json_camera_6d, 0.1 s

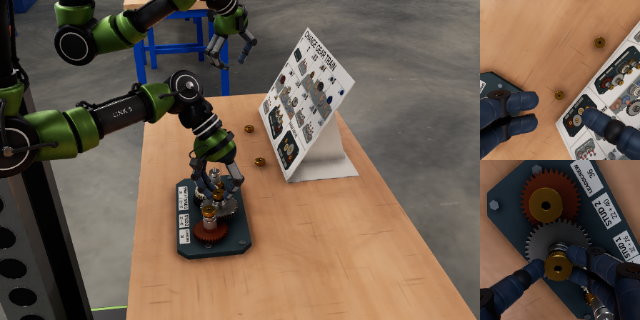R -49 69 1039, 2 84 54, -93 -19 33, 20, tips 0 -22 145, 12 14 146, -12 15 146. L -19 -240 1217, 2 85 53, 80 -34 50, 38, tips 0 28 130, 12 -27 130, -12 -27 131. Base. Camera 698, -2 -85 -53
{"right": {"position": [-0.049, 0.069, 1.039], "rotation": [-0.379, 0.504, -0.776, -0.925, -0.187, 0.330], "gripper": 0.020, "thumb": [0.000, -0.022, 0.145], "index": [0.012, 0.014, 0.146], "middle": [-0.012, 0.015, 0.146]}, "left": {"position": [-0.019, -0.240, 1.217], "rotation": [-0.606, -0.414, 0.680, 0.796, -0.337, 0.503], "gripper": 0.038, "thumb": [0.000, 0.028, 0.130], "index": [0.012, -0.027, 0.130], "middle": [-0.012, -0.027, 0.131]}, "base": [0.000, 0.000, 0.000]}

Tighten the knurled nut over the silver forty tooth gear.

{"right": {"position": [-0.048, 0.068, 1.039], "rotation": [-0.752, 0.368, -0.547, -0.659, -0.385, 0.647], "gripper": 0.005, "thumb": [0.000, -0.016, 0.143], "index": [0.012, 0.009, 0.144], "middle": [-0.012, 0.009, 0.144]}, "left": {"position": [-0.020, -0.240, 1.217], "rotation": [-0.606, -0.414, 0.679, 0.796, -0.337, 0.504], "gripper": 0.037, "thumb": [0.000, 0.028, 0.130], "index": [0.012, -0.027, 0.130], "middle": [-0.012, -0.027, 0.131]}, "base": [0.000, 0.000, 0.000]}
